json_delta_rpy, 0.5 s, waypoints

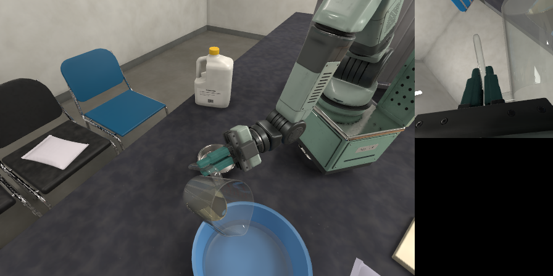R 529 169 281, 96 23 -17, -28 55 -78, 9. Camera 593 459 651, -17 -71 -69, -97 23 0

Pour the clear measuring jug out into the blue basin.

{"arm": {"position": {"x": -2.2, "y": 5.2, "z": 3.0}, "rotation": {"roll": -2.5, "pitch": -1.5, "yaw": 0.1}, "grip": 0.00}}
